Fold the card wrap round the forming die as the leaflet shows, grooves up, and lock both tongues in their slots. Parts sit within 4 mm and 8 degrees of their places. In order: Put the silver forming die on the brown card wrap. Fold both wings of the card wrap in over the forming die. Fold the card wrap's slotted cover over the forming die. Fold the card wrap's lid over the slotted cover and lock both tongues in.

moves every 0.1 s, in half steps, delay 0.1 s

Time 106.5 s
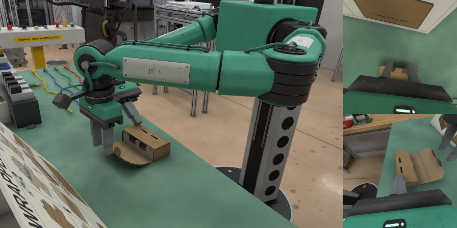C526 R482593421557558441428500430000e472572544 L464592385500600500430500572038e557537372

L504526505
L509550508
L518534517
L527498525
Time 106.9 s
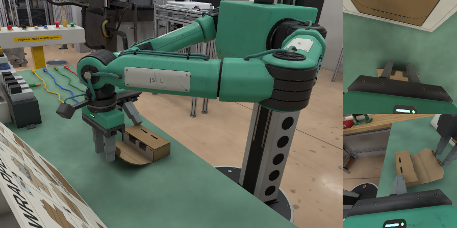C526 R482593421557558441428500430000e472572544 L465599386500600500430500572038e557539372

L531472530
L534468535
L535466538499500497500
L535468538e514484493
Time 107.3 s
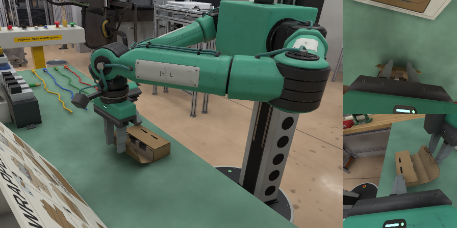C526 R482593421557558441428500430000e472572544 L471593392499600500430499571038e562539369

L537472539e516484494
L538478537
L537490534
L531498533
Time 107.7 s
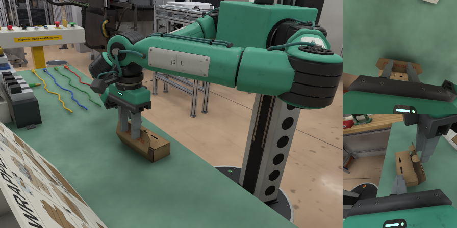C526 R482593421557558441428500430000e472572544 L479588399500600499430500571038e566536368

L526506527
L518508519
L509506511
hold
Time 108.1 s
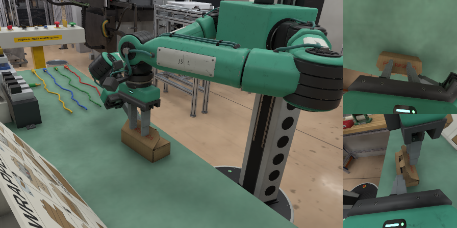C526 R482593421557558441428500430000e472572544 L484589404500600500430500571038e569536366

L502500504
hold
L501500503
L497504501
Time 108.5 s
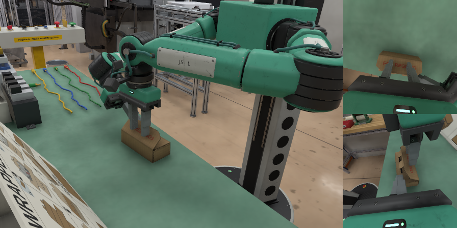C526 R482593421557558441428500430000e472572544 L484590404500600500430500571038e569536366

L494510498
L496512499
L499512502
hold
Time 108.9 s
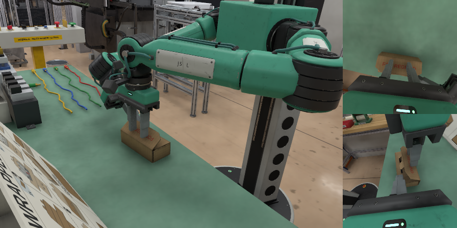C526 R482593421557558441428500430000e472572544 L483591404500600500430500571038e568537367

hold
hold
L498506496
L493508493
L494512494
